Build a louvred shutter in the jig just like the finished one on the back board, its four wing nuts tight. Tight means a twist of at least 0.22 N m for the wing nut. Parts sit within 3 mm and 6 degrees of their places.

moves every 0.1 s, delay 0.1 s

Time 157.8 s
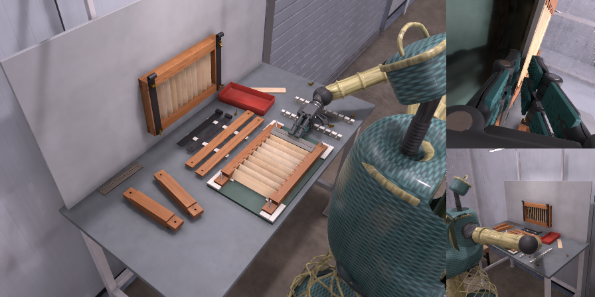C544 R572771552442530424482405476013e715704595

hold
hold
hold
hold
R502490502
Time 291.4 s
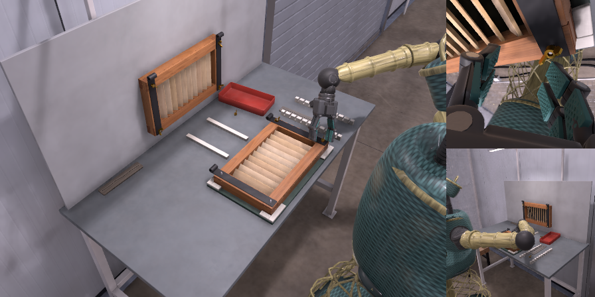C544 R593761535492584446597518514060e715696591

R482499499
R484499507
R490500514
R498500517
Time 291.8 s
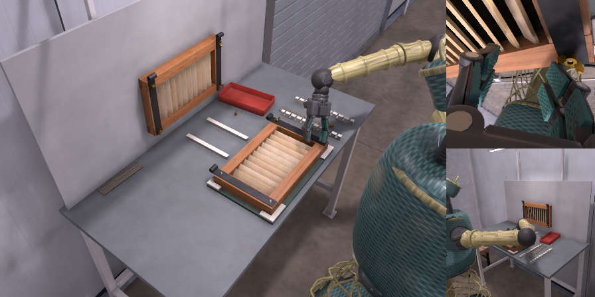C544 R588761537492584446598518513061e709695592

R507498517
R513496513
R517493507
R516496496
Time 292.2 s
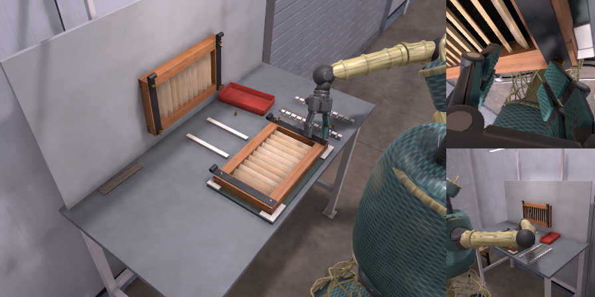C544 R592759541491583446597518513060e716695590

R510505484e507506499
R500508481e496505502
R492504485
R486500491
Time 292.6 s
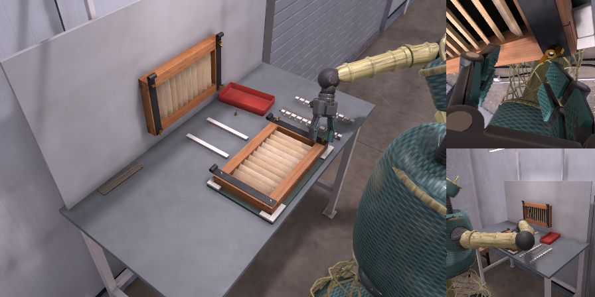C544 R593761535492584446597518514060e715696591

R483499498
R484500507
R489501514
R498500517
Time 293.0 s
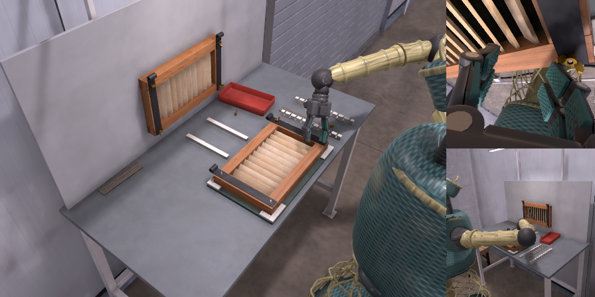C544 R588761537492584446598518513061e709695592

R507498517
R513496513
R517493507
R516496496
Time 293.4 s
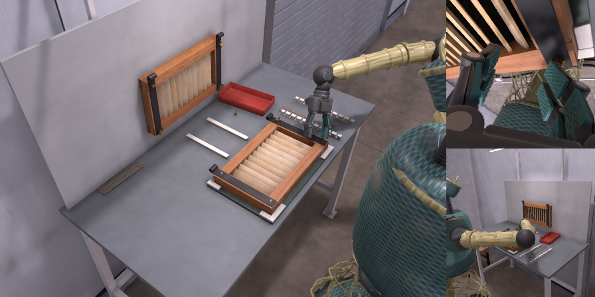C544 R592760541491583446597518513060e716695590

R510505485e508506499
R500508482e497505502
R491504484
R486501491
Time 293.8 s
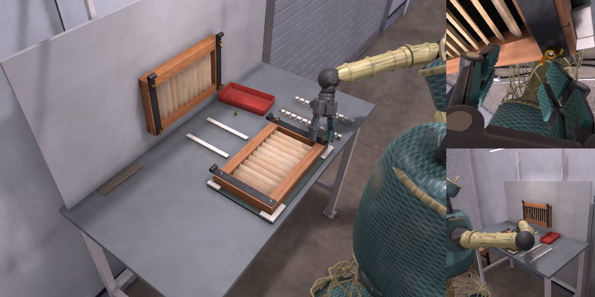C544 R593762535492584446597518514060e715696591

R483499498
R484499507
R489500514
R498500517
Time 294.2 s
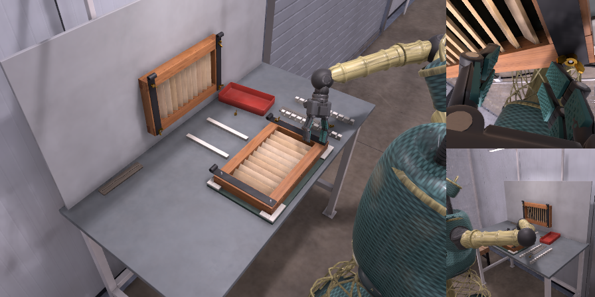C544 R587761537492584446598518513061e709695592

R507499517
R513496512
R517493506
R516497495
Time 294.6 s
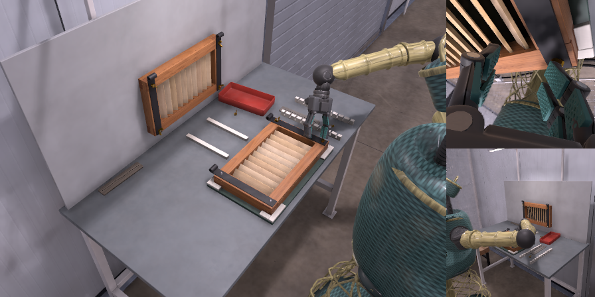C544 R592760541492584446597518513060e715695590

R510505485
R500508482e498505502
R492505485
R486501491
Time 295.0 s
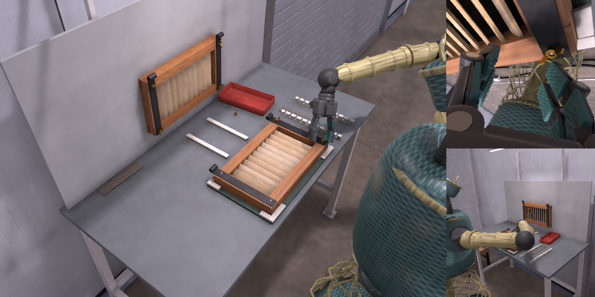C544 R593762535492584446597518514060e715696591

R482499498
R484499507
R489500514
R499499518
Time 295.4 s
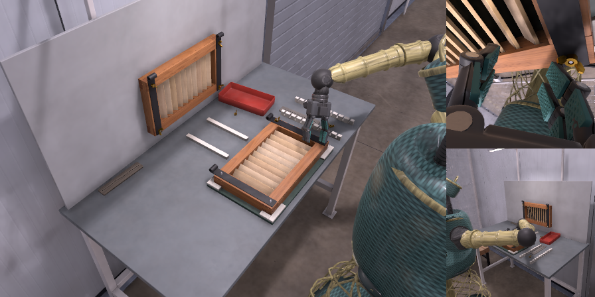C544 R587761537492584446598518513061e709695592

R507498517
R513496512
R517493506
R516497496
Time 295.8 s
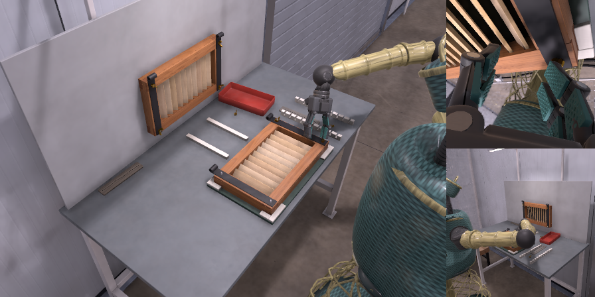C544 R592760541491584446597518513060e716695590

R510505485
R500508482e497505502
R491504485
R486501491
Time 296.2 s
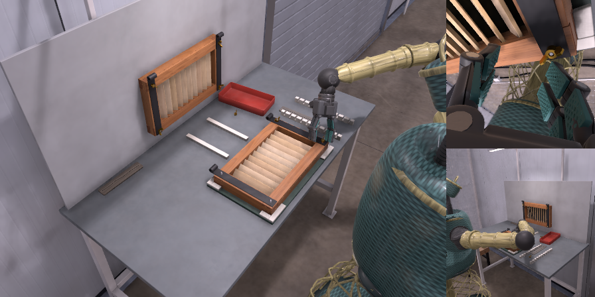C544 R593762535492584446597518514060e715696591

R483499498
R484499507
R489500514
R498500517
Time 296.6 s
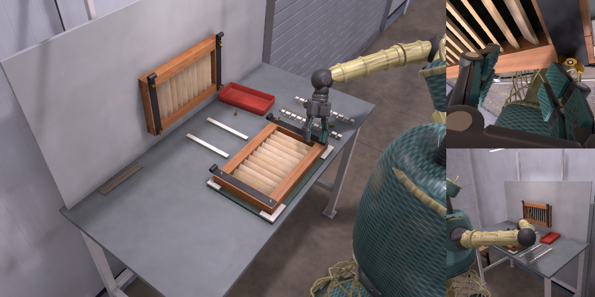C544 R587761537492584446598517513061e709695592

R507499517
R513496512
R517493506
R514493501
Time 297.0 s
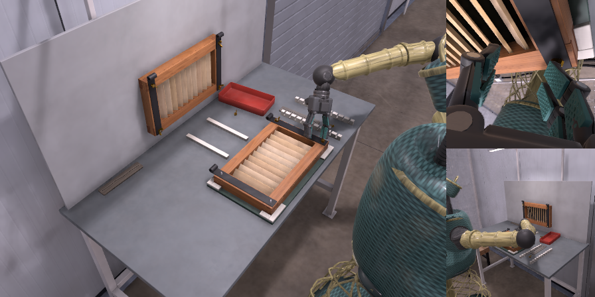C544 R592760541491584446597518513060e715695590

R507497498
hold
hold
R500501499
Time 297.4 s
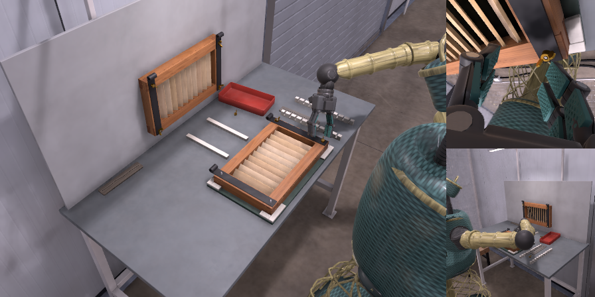C544 R594759541492584446597518514060e717695590

R502505491
R503509484e501507501
R497507483e495505503
R489502486
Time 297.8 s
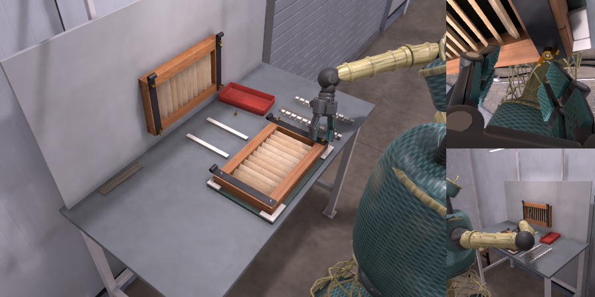C544 R594762536492584446597518514060e716697591

R483500494
R482499502
R486499510
R493500516
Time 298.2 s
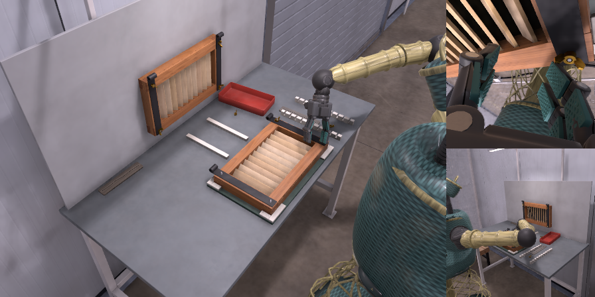C544 R588762536492584446597518514061e709695592

R502499517
R510498516
R515495511
R517493504
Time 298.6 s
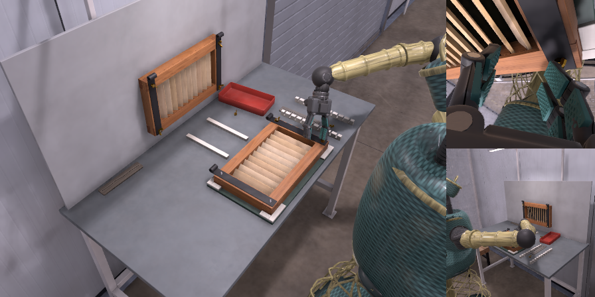C544 R591761541491583445598518513059e714696591

R514499491
R506507483
R496507483e493504503
R489503486
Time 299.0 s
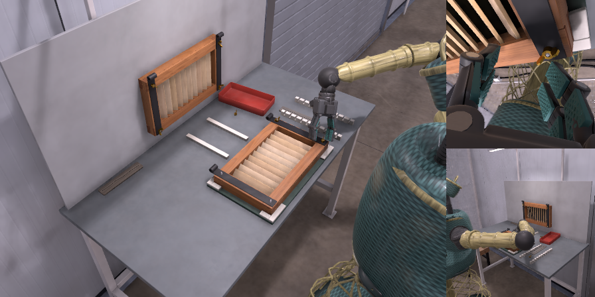C544 R594762536492584446597518514060e716696591

R485500494
R483499501
R485500510
R492500516
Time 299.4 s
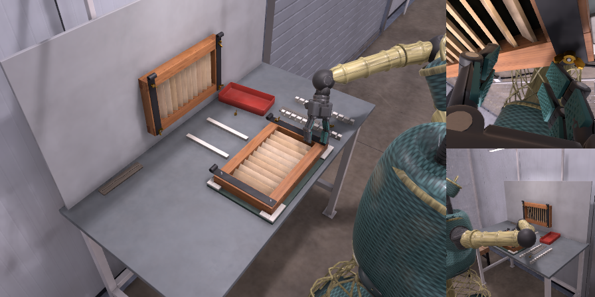C544 R588762536492584446597518514061e709695592

R502499518
R510497516
R515495509
R517493499
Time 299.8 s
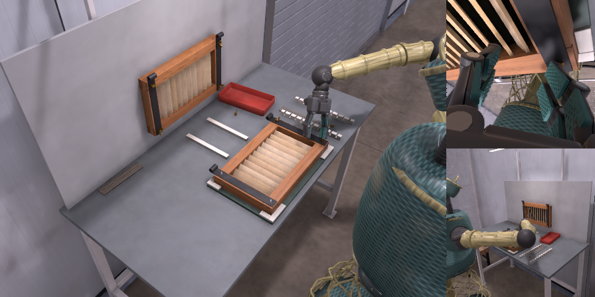C544 R591761542492584446597518513059e714696591

R511494497
hold
hold
R500500500
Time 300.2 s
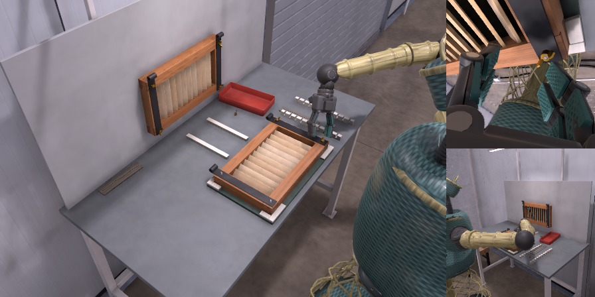C544 R594759541492584446597518514060e717695590

hold
hold
R501491501501499500472
R503484506503497501500
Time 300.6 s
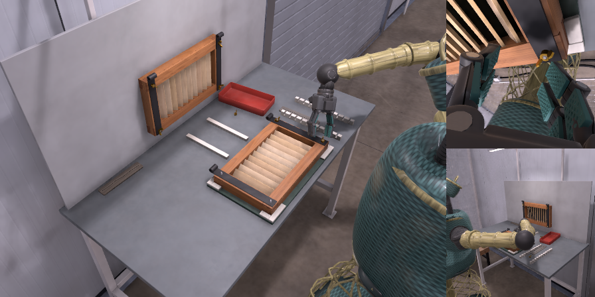C544 R594758541492584447597518514060e717695590

R509488516507492504500e510499496
R516497526512486506500e516504495
R520501534515483506500
R520502536516482505500
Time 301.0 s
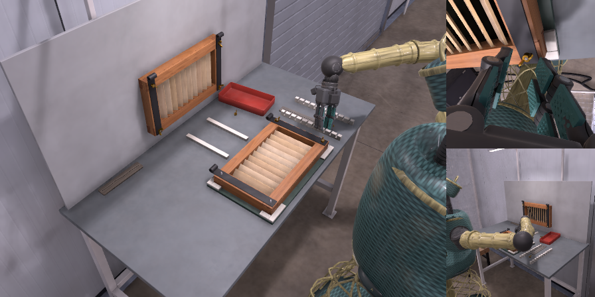C544 R601755552494591459591522535032e724695588

R520503536516480504500
R521504537516479503500
R521504538516479502500
R522504537516480501500e517507493
